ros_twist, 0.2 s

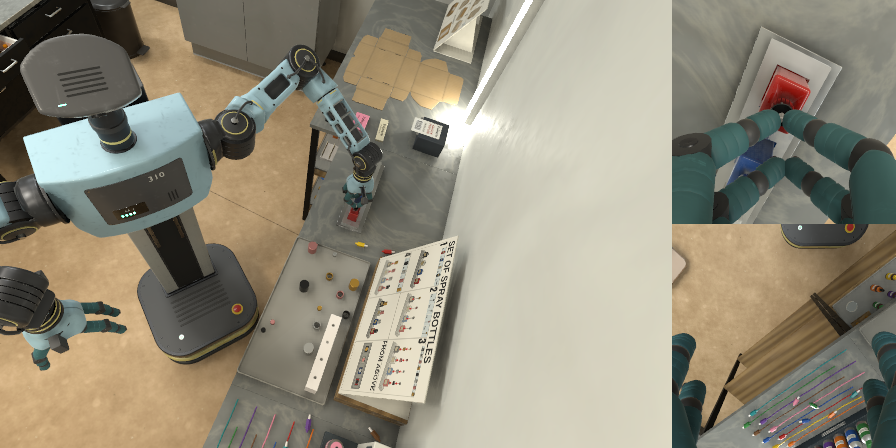R 355 -206 399, 0 0 -100, 0 100 0, 112, tips 19 -66 131, 19 66 131, -19 66 131, -19 -66 131. L 186 575 95, 2 0 -100, -43 -90 -1, 0, tips 19 7 129, 19 -10 129, -19 -5 129, -19 7 129. Base. Camera 711 15 1198, -37 35 -86, 51 85 13

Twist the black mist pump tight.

right_twist: {linear: {x: 0.000, y: 0.000, z: 0.000}, angular: {x: 0.00, y: 0.00, z: 0.00}}
right_gripper: {position: 0.112}
right_thumb: {thumb_x: 0.000, thumb_y: 0.000, thumb_z: 0.000}
right_index: {index_x: 0.000, index_y: 0.000, index_z: 0.000}
right_middle: {middle_x: 0.000, middle_y: 0.000, middle_z: 0.000}
right_ring: {ring_x: 0.000, ring_y: 0.000, ring_z: 0.000}
left_twist: {linear: {x: 0.000, y: 0.000, z: 0.000}, angular: {x: 0.00, y: 0.00, z: 0.00}}
left_gripper: {position: 0.000}
left_thumb: {thumb_x: 0.000, thumb_y: 0.000, thumb_z: 0.000}
left_index: {index_x: 0.000, index_y: 0.005, index_z: 0.002}
left_middle: {middle_x: 0.000, middle_y: 0.005, middle_z: -0.002}
left_ring: {ring_x: 0.000, ring_y: 0.000, ring_z: 0.000}
cmd_vel: {linear: {x: 0.000, y: 0.000}, angular: {z: 0.00}}
